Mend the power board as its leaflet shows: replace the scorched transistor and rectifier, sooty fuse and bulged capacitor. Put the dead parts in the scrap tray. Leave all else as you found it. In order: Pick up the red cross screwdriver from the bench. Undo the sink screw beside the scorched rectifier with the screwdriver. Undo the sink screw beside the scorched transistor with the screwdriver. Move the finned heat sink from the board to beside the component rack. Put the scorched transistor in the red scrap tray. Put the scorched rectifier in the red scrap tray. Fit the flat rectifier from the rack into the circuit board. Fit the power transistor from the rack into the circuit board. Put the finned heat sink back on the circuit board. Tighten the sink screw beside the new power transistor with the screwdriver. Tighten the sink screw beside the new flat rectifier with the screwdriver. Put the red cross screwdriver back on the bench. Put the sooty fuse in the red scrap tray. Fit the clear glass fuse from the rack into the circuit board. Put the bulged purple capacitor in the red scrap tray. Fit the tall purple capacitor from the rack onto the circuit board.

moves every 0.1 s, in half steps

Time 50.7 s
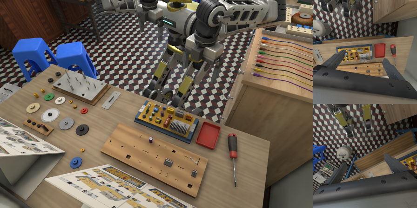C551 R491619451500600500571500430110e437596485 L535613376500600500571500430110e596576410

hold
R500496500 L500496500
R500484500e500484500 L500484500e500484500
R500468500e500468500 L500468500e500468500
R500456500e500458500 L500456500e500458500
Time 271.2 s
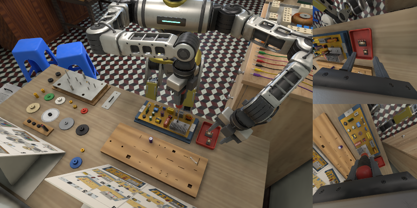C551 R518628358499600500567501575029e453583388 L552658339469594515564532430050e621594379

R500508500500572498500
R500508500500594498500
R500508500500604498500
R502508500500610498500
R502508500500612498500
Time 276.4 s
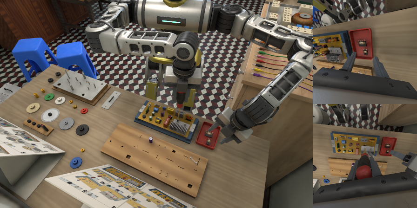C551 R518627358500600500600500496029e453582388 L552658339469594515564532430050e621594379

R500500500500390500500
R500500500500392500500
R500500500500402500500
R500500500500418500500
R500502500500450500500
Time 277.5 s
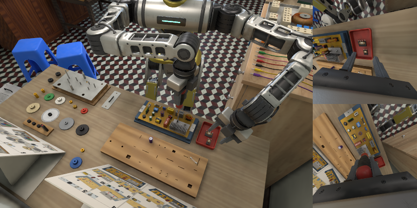C551 R518628358499600500564501576029e454584388 L552658339469594515564532430050e621594379

R500508500500534498500
R500508500500570498500
R500508500500594498500
R500508500500606498500
R500508500500610498500
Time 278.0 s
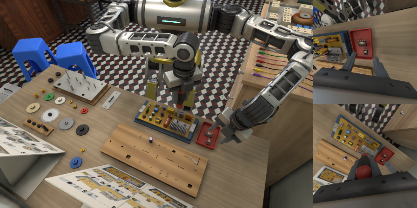C551 R518628358499600500597501524029e453583388 L552658339469594515564532430050e621594379

R500506500500612498500
R500506500500612498500
R502506500500612498500
R502506500500612500500
R502506500500612498500
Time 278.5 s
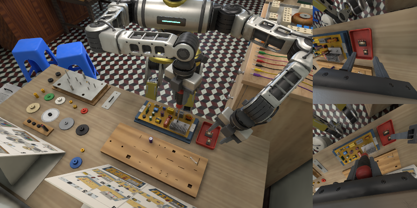C551 R518628358499600500571500429029e453581388 L552658339469594515564532430050e621594379

R500508500500612498500
R502508500500610498500
R502508500500610498500
R502506500500612498500
R502506500500612498500
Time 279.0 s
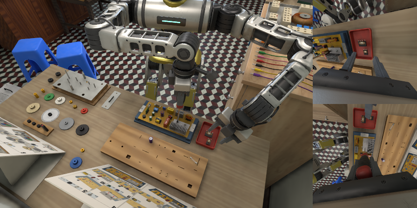C551 R518628358499600499477499403029e453580388 L552658339469594515564532430050e621594379

R502508500500612498500e500488504
R502506500500612498500
R502506500500612498500
R502506500500612498500
R502506500500612498500
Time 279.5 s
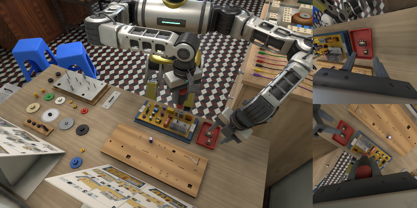C551 R518628358499600500405499470029e453576389 L552658339469594515564532430050e621594379

R502506498500610498500
R502506498500608498500
R502506500500600498500
R502506500500586498500
R500506500500552498500
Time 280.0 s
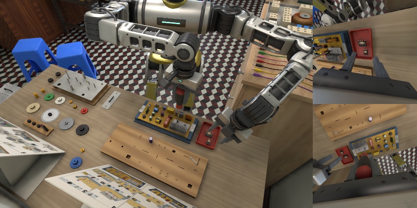C551 R518628358499600500419500558029e454573390 L552658339469594515564532430050e621594379

hold
hold
hold
hold
R502502500
R502498500
